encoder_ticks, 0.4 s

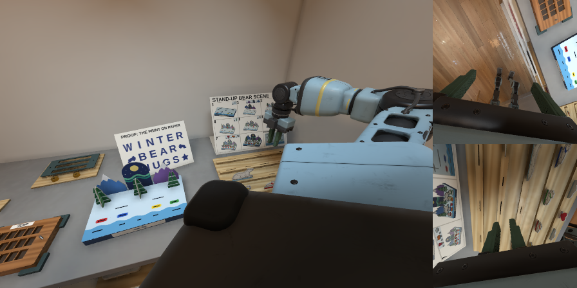R joints 91 122 -80 95 100 -83 93, 164 -712 155, 2 1 -100, -86 51 -1, 19. L joints 119 25 -69 87 -82 115 -114, 493 125 331, 0 0 -100, 0 -100 0, 110. Torso joints 463. Base. Head -63 34. Camera 117 -79 539, 37 -74 -56, -89 -45 0
3087,3437,1133,3126,3188,1105,3109,19,3404,2327,1258,3033,1118,3354,745,110,463,0,0,2048,1326,2435

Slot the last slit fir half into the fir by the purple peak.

3093,3444,1065,2946,3211,1134,3056,19,3405,2327,1257,3033,1118,3354,745,110,463,0,0,2048,1327,2435
